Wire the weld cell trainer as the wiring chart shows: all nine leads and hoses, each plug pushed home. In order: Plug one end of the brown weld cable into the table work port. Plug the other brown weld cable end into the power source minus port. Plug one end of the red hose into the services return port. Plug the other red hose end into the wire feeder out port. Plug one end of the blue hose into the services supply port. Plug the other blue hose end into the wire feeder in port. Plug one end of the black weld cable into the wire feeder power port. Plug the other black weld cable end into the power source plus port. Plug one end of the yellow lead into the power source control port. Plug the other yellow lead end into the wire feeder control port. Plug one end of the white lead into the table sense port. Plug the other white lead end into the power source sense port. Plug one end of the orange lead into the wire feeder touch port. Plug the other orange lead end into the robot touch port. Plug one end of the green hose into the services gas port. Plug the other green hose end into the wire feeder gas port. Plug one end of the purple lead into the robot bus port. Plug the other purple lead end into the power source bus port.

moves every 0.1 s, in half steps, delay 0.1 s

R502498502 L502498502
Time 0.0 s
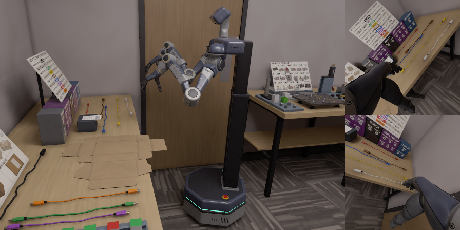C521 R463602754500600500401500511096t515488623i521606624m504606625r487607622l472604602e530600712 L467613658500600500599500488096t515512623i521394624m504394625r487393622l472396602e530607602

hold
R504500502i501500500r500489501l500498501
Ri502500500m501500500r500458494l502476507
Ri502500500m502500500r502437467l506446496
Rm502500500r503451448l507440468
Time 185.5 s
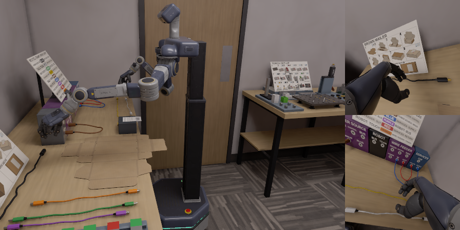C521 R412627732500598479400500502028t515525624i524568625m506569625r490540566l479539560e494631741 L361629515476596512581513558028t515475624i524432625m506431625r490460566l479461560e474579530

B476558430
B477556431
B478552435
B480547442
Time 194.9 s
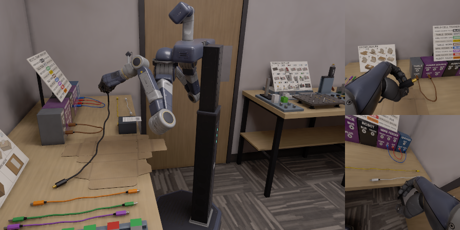C521 R464627722491598482409500541028t515525624i524568625m506569625r490540566l479539560e543631701 L418587565465580548589513544015t515470624i523440625m506439625r490457556l478458550e490607508

B527461462
B531456456
B534451451
B536448448
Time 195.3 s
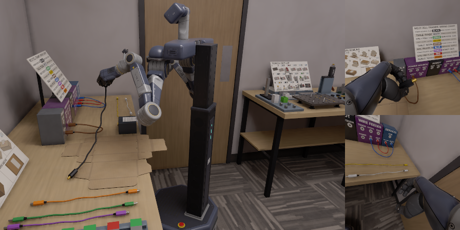C521 R471627749490598482414500551028t515525624i524568625m506569625r490540566l479539560e548631718 L407587598470580552593513533015t515470624i523440625m506439625r490457556l478458550e473607533

B536445447
B537445446
B536446447
B535449449
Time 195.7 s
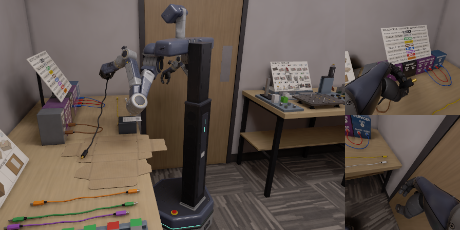C521 R487627784487598484423500564028t515525624i524568625m506569625r490540566l479539560e558631741 L400587646479580556598513518015t515470624i523440625m506439625r490457556l478458550e454607570

B532452453
B529457458
B525464464
B521471471
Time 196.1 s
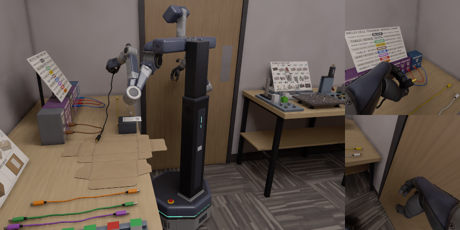C521 R507628813485598486433500575028t515525624i524568625m506569625r490540566l479539560e570631760 L400587690488581558599513503015t515470624i523440625m506439625r490457556l478458550e442607606

B515479479
B509487487
hold
hold
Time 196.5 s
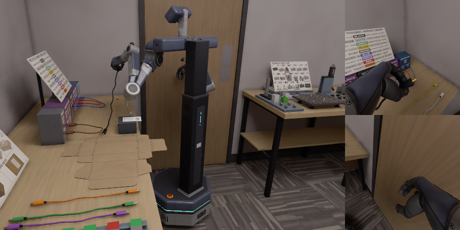C521 R518628826484598487439500579028t515525624i524568625m506569625r490540566l479539560e577631768 L402587710491581558599513497015t515470624i523440625m506439625r490457556l478458550e439607624

hold
hold
hold
Lt501480493
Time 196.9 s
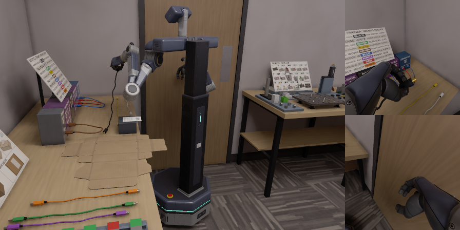C521 R517627825484598488439500579028t515525624i524568625m506569625r490540566l479539560e577631768 L402587709492580559599513497015t515470624i523440625m506439625r490457556l478458550e439607624

hold
hold
hold
hold
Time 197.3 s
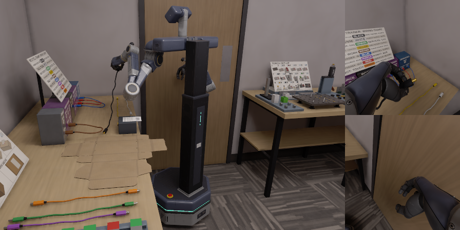C521 R517627826484598487439500579028t515525624i524568625m506569625r490540566l479539560e577631768 L402587710492580559599513497015t515470624i523440625m506439625r490457556l478458550e438607624

hold
L499506524e469510528
L497516549500496500500e439510548
L491528567497490497500e422490549
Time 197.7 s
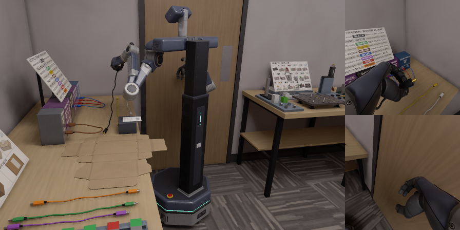C521 R517627825484598487439500579028t515525624i524568625m506569625r490540566l479539560e577631768 L402588711492580559599513497015t515470624i523440625m506439625r490457556l478458550e436608626

L483536571496484495500e419470546
L472548551495472491500e431474552
L462558523493456488500e444490557
L453566490493442482500e466500549
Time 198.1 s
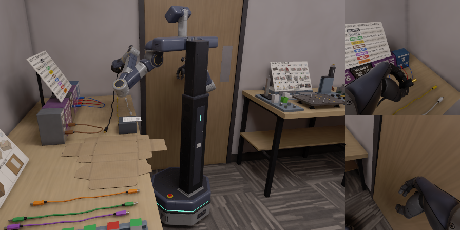C521 R517627826484598487439500579028t515525624i524568625m506569625r490540566l479539560e577631768 L397597725488583555599508509015t515470624i523440625m506439625r490457556l478458550e420604638

L445574465494432477500
L439580449495426473500
L437580446497424471500e497512518
L436580444503426472500e494494502
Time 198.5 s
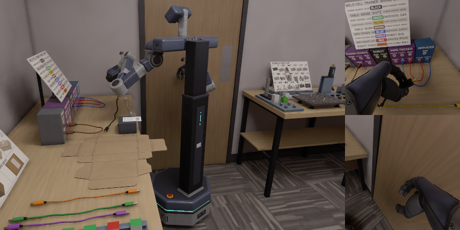C521 R517627825484598487439500579028t515525624i524568625m506569625r490540566l479539560e577631768 L385613719478588543583494555015t515470624i523440625m506439625r490457556l478458550e416608646

L434580443507426474500e499498498
L436580441511426475500e508514506
L437580443514428476500e513526515
L438580445516430479500e514528517
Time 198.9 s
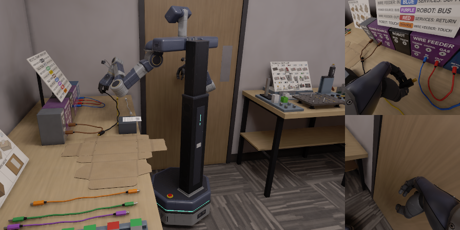C521 R517627825484598487439500579028t515525624i524568625m506569625r490540566l479539560e577631768 L370631707475591534537477590015t515470624i523440625m506439625r490457556l478458550e416609647

L441578448520434483500e513524518
L447570455519446489500e508518516
L456560466515458493500e502512514
L469540479510472497500
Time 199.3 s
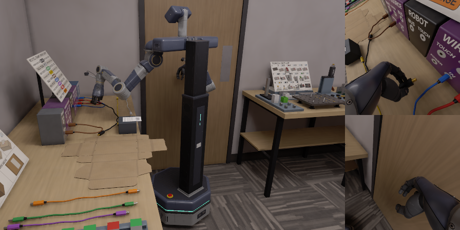C521 R517627825484598487439500579028t515525624i524568625m506569625r490540566l479539560e577631768 L357649696472590534488462592015t515469624i523440625m506439625r490457556l478458550e419614651

L481524490504486499500
L491512495503494500500
L497504497501496502500t501487496i500506498m499508497
L499500498
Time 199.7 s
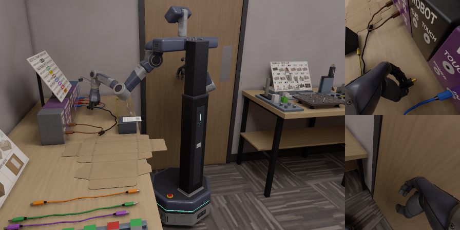C521 R517627825484598487439500579028t515525624i524568625m506569625r490540566l479539560e577631768 L351656693469589534474458587015t515469624i523440625m506439625r490457556l478458550e419615653

hold
L502498499i499505498
hold
hold
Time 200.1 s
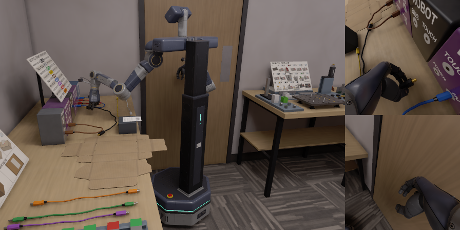C521 R517627825484598487439500579028t515525624i524568625m506569625r490540566l479539560e577631768 L351656693468589533473458587016t514470624i524440625m506439626r490457556l478458550e419615653

L489498496500502500500
L472500492500504500500
L460500489502506499500
L453500487502506499500
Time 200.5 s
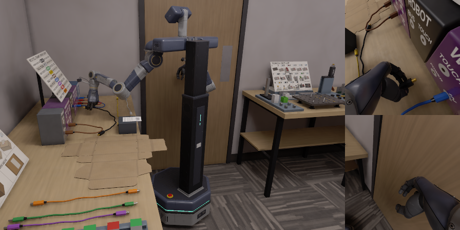C521 R517627825484598487439500579028t515525624i524568625m506569625r490540566l479539560e577631768 L348656692469589534474458587016t514470624i523440625m506439626r490457556l478458550e417614653

L459500488500506500500t501485496i499506498
L468498490t502483495i499507498m500509496
L482498494t502485496i499506498m500508496
Lt502487496
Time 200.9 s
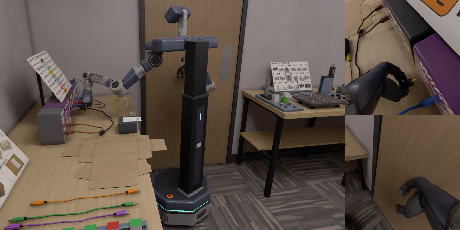C521 R517627825484598487439500579028t515525624i524568625m506569625r490540566l479539560e577631768 L339657689471589535478458588015t514470624i523440625m506439626r490457556l478458550e413609655

L503498500
Lt501486496
L502498499500502500500
L496498498500502497500
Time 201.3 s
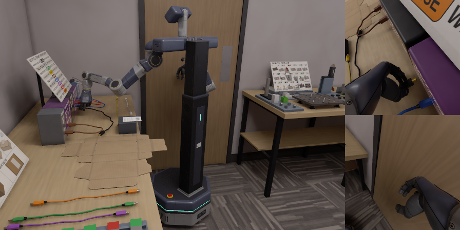C521 R517627825484598487439500579028t515525624i524568625m506569625r490540566l479539560e577631768 L338657689471589535478458588016t515470624i523440625m506439625r490457556l478458550e413609656

L490496498502500496500
L489496499502500496500
L490496498e490484503
L493498498
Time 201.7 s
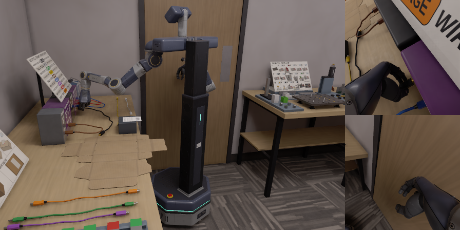C521 R517627825484598487439500579028t515525624i524568625m506569625r490540566l479539560e577631768 L336657689473589536477458588016t514470624i523440625m506439625r490457556l478458550e411607657

L495498497
Lt503485496
Lt504483495i500507498m500509496
Lt504481495i499508498m500510496
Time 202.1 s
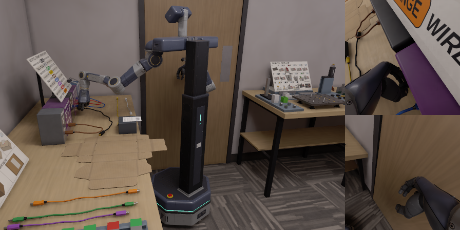C521 R517627825484598487439500579028t515525624i524568625m506569625r490540566l479539560e577631768 L335657689474589536477458588015t513470624i523440625m506439625r490457556l478458550e410606657

Lt504480494m500511495
Li499508497
L504496499
L510496500
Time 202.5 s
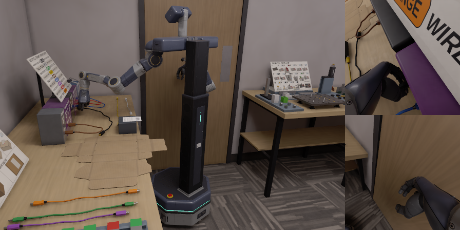C521 R517627825484598487439500579028t515525624i524568625m506569625r490540566l479539560e577631768 L335657689474590536477458588015t513469624i523440625m507439625r490457556l478458550e410606657

L508496501
L506496501t503487496i499505498m499508497
L502496499
L496496498
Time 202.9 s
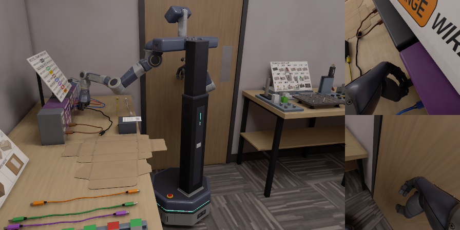C521 R517627825484598487439500579028t515525624i524568625m506569625r490540566l479539560e577631768 L336656689474589536477458588015t515470624i524440625m507439625r490457556l478458550e410606657

L493498498
L493498498
Lt503484495i499507498m499509496
Lt504482495i499508498m499510496
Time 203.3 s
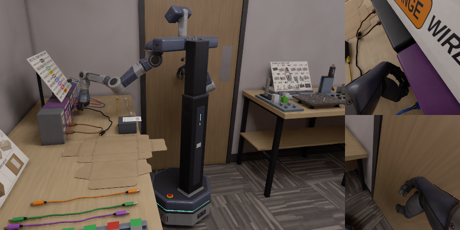C521 R517627825484598487439500579028t515525624i524568625m506569625r490540566l479539560e577631768 L335656689474590536477458588016t515470624i524439625m506439625r490457556l478458550e410606657

Lt504481494i498509497m499511495
hold
L497498497t504481494
L504498499
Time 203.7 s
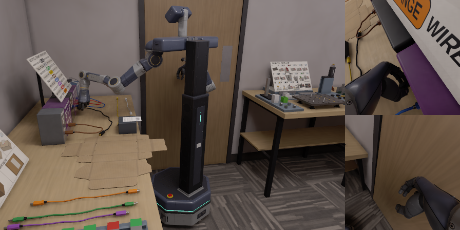C521 R517627825484598487439500579028t515525624i524568625m506569625r490540566l479539560e577631768 L335656689474590536477458588015t514469624i523440625m506439625r490457556l478458550e410606657

L510498500
L510502500t503484495i499507498m500509496
L506506501t502486496i500506498m500507497
L499504498
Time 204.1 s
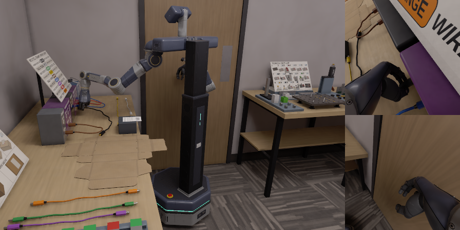C521 R517627825484598487439500579028t515525624i524568625m506569625r490540566l479539560e577631768 L336656689474589536477458588015t516470624i523439625m506440625r490457556l478458550e411607657

L496500498
L493498498t501486496
L493498498
hold
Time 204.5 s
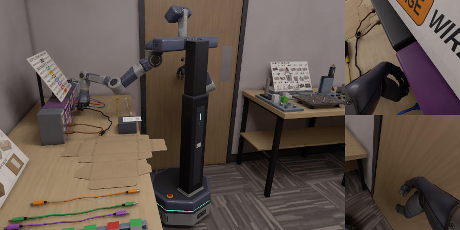C521 R517627825484598487439500579028t515525624i524568625m506569625r490540566l479539560e577631768 L335657689474589536477458588015t515470624i524439625m506439625r490457556l478458550e410606657

hold
Lt503484495i499507498m500508496
Lt503482495i498508498m500509496
Lt503477492i498510497m499512495
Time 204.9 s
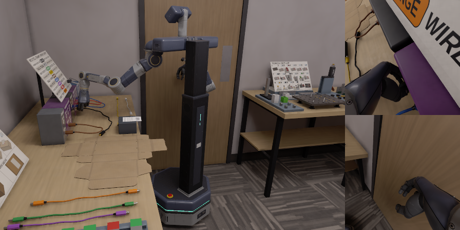C521 R517627825484598487439500579028t515525624i524568625m506569625r490540566l479539560e577631768 L334657689474589536477458588015t515470624i524440625m506439625r490457556l478458550e410606658

L496496498t504470488i497514495m499515493
L492496496t505469487i498515494m499516492
L489494496t505468487
L487494497i498515494m499517492
L489498499
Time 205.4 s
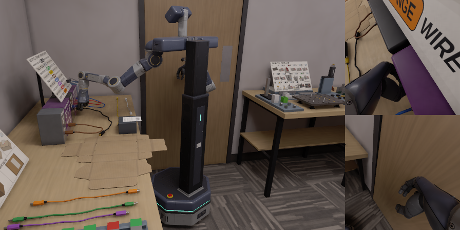C521 R517627825484598487439500579028t515525624i524568625m506569625r490540566l479539560e577631768 L333657689474589536477458588014t515469624i524440625m506440625r490457556l478458550e409605658

L486500499
L483498498
L481496495
L479496494
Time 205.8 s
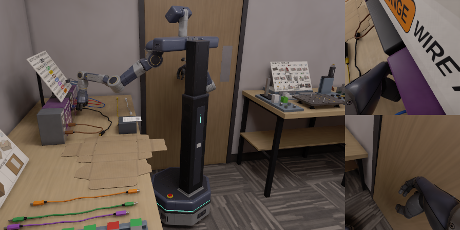C521 R518627825484598487439500579028t515525624i524568625m506569625r490540566l479539560e577631768 L333657688475590536477458588014t513469624i524440625m505439625r490457556l478458550e408604659

L479496494t508469487
Lt506468486m500516492
L484496500
L484498503
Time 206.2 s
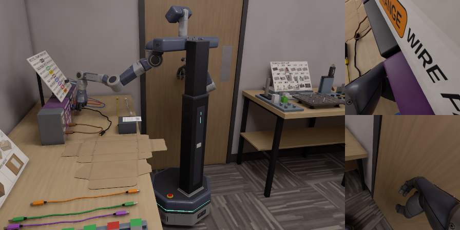C521 R518627826484598487439500579028t515525624i524568625m506569625r490540566l479539560e577631768 L331657688475590536477458588014t512469624i524440625m505439625r490457556l478458550e407603660

hold
L493500501
L500500500
L500498500
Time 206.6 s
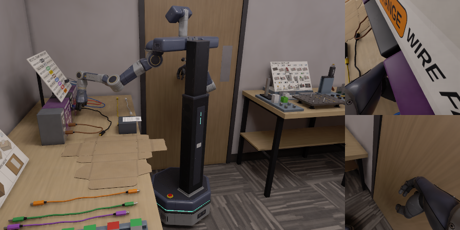C521 R518627825484598487439500579028t515525624i524568625m506569625r490540566l479539560e577631768 L331657688474590536477458588014t512468624i524439625m506439625r490457556l478458550e407603660

L499498498
hold
hold
L501498502
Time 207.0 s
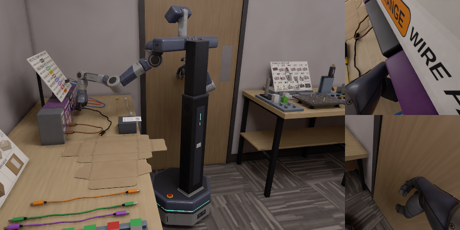C521 R517627825484598487439500579028t515525624i524568625m506569625r490540566l479539560e576631768 L331657688474590536477458588014t513468624i524440625m506439625r490457556l478458550e408604659

L504500502t503476491i498511496m499513495
Lt501492498i499504499m500505499
Lt500501500i500499500m500499500
L504498502t500502500i500498500m500498500
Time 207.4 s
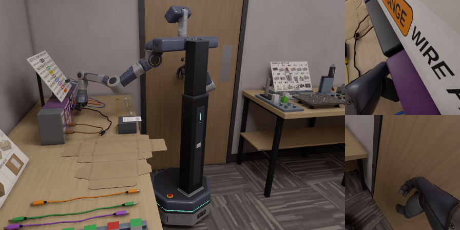C521 R517627825484598487439500579028t515525624i524568625m506569625r490540566l479539560e576631768 L332657688474589536477458588015t513469624i524439625m506439626r490457556l478458550e408605659

Lt500503500i500497500m500497500
Lt499504500i500496500m500496500
Lt500505500i500495500m500495500r500502504l500502504
L503498497t501503500r500501504l500501503
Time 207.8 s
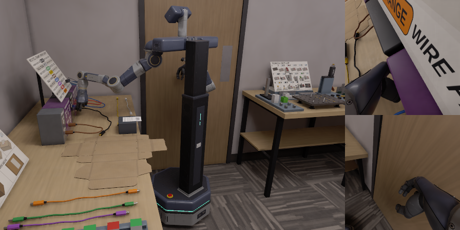C521 R517627825484598487439500579028t515525624i524568625m506569625r490540566l479539560e577631768 L332657688474589536477458588022t513472624i524435625m506435626r490457556l478458550e408605659

Lr500502507l501502505
Lt501500500l500501502
Lt501500500r500500504l500500502
Lr500500502l500500502
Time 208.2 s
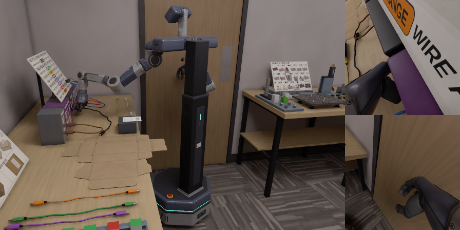C521 R517627825484598487439500579028t515525624i524568625m506569625r490540566l479539560e577631768 L332657688474589536477458588029t514475624i524432625m506431626r490460563l478460556e408605659

L503496500r500500502
L506486495
L514472491r500500501l500500502e502494483
L528458493498502501500e507496474
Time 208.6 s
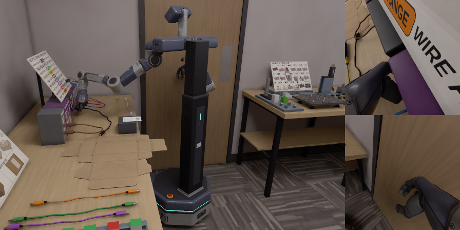C521 R517627825484598487439500579028t515525624i524568625m506569625r490540566l479539560e577631768 L332656688474589536477458588029t515475624i524432625m506431626r490459565l478460557e409605658

L543446498496506501500l501500501
L563436513491508502500
L576432526488510502500l501501501
L569444526490510500500
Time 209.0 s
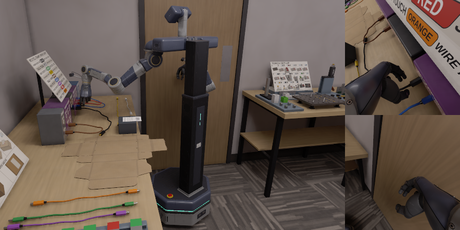C521 R517627825484598487439500579028t515525624i524568625m506569625r490540566l479539560e577631768 L341644688474590534481461590029t515475624i524431625m506431626r490459566l479460559e411605652

L551460520493508501500e501496492
L530476511497506500500e497488490
L517488504e494484489
L508494501
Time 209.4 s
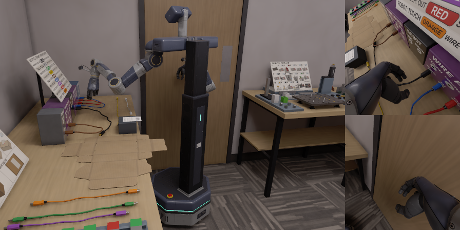C521 R517627826484598487439500579028t515525624i524568625m506569625r490540566l479539560e577631768 L352635693475592531487465593029t515475624i524431625m506431626r490460566l479461560e412605650

L503496500500500500500
hold
hold
hold
